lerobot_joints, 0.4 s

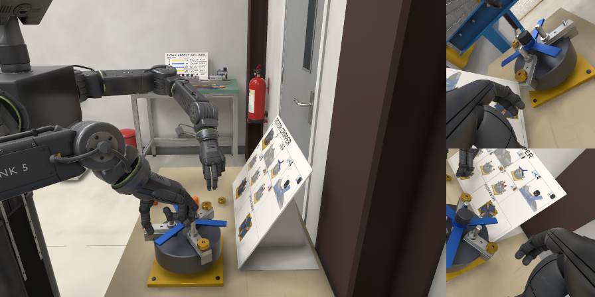R joints 115 87 -112 127 82 -56 18, 442 -301 211, 0 0 -100, 91 42 0, 51, tips 13 7 104, 20 71 105, 5 71 105, -8 34 55, -18 33 50. L joints 90 35 -102 99 99 -42 -18, 505 23 124, 1 -1 -100, -25 97 -1, 56, tips 14 -5 104, 20 -74 105, 5 -73 105, -9 -34 55, -18 -33 49. Torso joints 729. Base. Camera 535 -759 542, 1 93 -38, 100 -2 -1
{"right_j1.pos": 115.2, "right_j2.pos": 87.0, "right_j3.pos": -112.0, "right_j4.pos": 126.8, "right_j5.pos": 81.9, "right_j6.pos": -56.1, "right_j7.pos": 18.0, "right_grip.pos": 63, "right_thumb_x.pos": 12.5, "right_thumb_y.pos": 7.3, "right_thumb_z.pos": 103.8, "right_index_x.pos": 20.2, "right_index_y.pos": 70.5, "right_index_z.pos": 105.2, "right_middle_x.pos": 5.5, "right_middle_y.pos": 70.7, "right_middle_z.pos": 104.9, "right_ring_x.pos": -8.3, "right_ring_y.pos": 34.3, "right_ring_z.pos": 55.3, "right_little_x.pos": -18.2, "right_little_y.pos": 32.7, "right_little_z.pos": 50.3, "left_j1.pos": 89.6, "left_j2.pos": 35.2, "left_j3.pos": -101.8, "left_j4.pos": 98.6, "left_j5.pos": 98.7, "left_j6.pos": -41.7, "left_j7.pos": -18.0, "left_grip.pos": 69, "left_thumb_x.pos": 13.8, "left_thumb_y.pos": -5.2, "left_thumb_z.pos": 104.3, "left_index_x.pos": 19.5, "left_index_y.pos": -73.6, "left_index_z.pos": 104.8, "left_middle_x.pos": 5.0, "left_middle_y.pos": -73.2, "left_middle_z.pos": 105.0, "left_ring_x.pos": -8.6, "left_ring_y.pos": -33.9, "left_ring_z.pos": 55.1, "left_little_x.pos": -17.8, "left_little_y.pos": -33.0, "left_little_z.pos": 48.9, "t1.pos": 729.5, "forward.pos": 0.0, "left.pos": 0.0, "turn_left.pos": 0.0}

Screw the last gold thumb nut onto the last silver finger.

{"right_j1.pos": 115.2, "right_j2.pos": 87.0, "right_j3.pos": -112.0, "right_j4.pos": 126.8, "right_j5.pos": 81.9, "right_j6.pos": -56.1, "right_j7.pos": 18.0, "right_grip.pos": 63, "right_thumb_x.pos": 11.9, "right_thumb_y.pos": 7.4, "right_thumb_z.pos": 103.7, "right_index_x.pos": 20.2, "right_index_y.pos": 70.3, "right_index_z.pos": 105.0, "right_middle_x.pos": 5.5, "right_middle_y.pos": 71.5, "right_middle_z.pos": 104.4, "right_ring_x.pos": -8.3, "right_ring_y.pos": 34.3, "right_ring_z.pos": 55.4, "right_little_x.pos": -17.7, "right_little_y.pos": 32.8, "right_little_z.pos": 49.8, "left_j1.pos": 77.3, "left_j2.pos": 36.2, "left_j3.pos": -94.4, "left_j4.pos": 79.6, "left_j5.pos": 113.7, "left_j6.pos": -52.1, "left_j7.pos": -58.2, "left_grip.pos": 69, "left_thumb_x.pos": 13.7, "left_thumb_y.pos": -5.5, "left_thumb_z.pos": 104.2, "left_index_x.pos": 19.7, "left_index_y.pos": -74.0, "left_index_z.pos": 104.7, "left_middle_x.pos": 4.9, "left_middle_y.pos": -73.4, "left_middle_z.pos": 105.0, "left_ring_x.pos": -8.6, "left_ring_y.pos": -33.9, "left_ring_z.pos": 55.4, "left_little_x.pos": -17.8, "left_little_y.pos": -33.1, "left_little_z.pos": 49.1, "t1.pos": 729.5, "forward.pos": -0.1, "left.pos": 0.1, "turn_left.pos": 0.0}
